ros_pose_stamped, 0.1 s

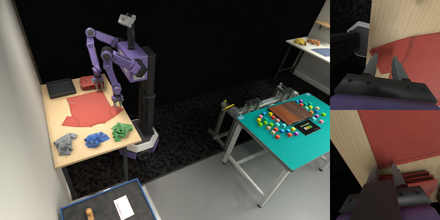R 335 -193 864, 0 0 -100, 100 -5 0, 40. L 254 164 864, 0 0 -100, 100 4 0, 40. Base. Camera 688 1728 2219, -39 -65 -65, -89 46 8
right_pose: {position: {x: 0.3355, y: -0.1932, z: 0.8642}, orientation: {x: -0.724, y: -0.690, z: 0.001, w: 0.000}}
right_gripper: {position: 0.0399}
left_pose: {position: {x: 0.2542, y: 0.1637, z: 0.8636}, orientation: {x: -0.692, y: -0.722, z: 0.000, w: 0.002}}
left_gripper: {position: 0.0404}
base: {forward: 0.0000, left: 0.0000, turn_left: 0.000}

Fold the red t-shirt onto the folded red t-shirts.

right_pose: {position: {x: 0.3311, y: -0.1956, z: 0.8400}, orientation: {x: -0.709, y: -0.705, z: 0.001, w: 0.000}}
left_pose: {position: {x: 0.2407, y: 0.1535, z: 0.8395}, orientation: {x: -0.707, y: -0.707, z: 0.000, w: 0.002}}
